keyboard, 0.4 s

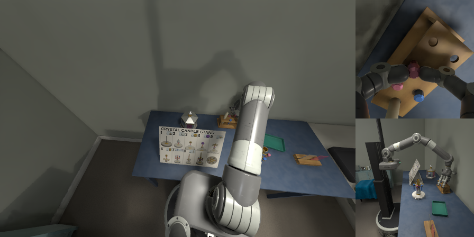R 497 812 627, 0 100 0, 49 0 -87, 12, tips 0 -20 157, 30 103 172, 0 15 159, -30 107 171. Base. Camera 905, 0 80 59, 100 0 0

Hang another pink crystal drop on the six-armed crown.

> d2 r55 s4 x12 index 0 -5 2 ring 0 -8 4
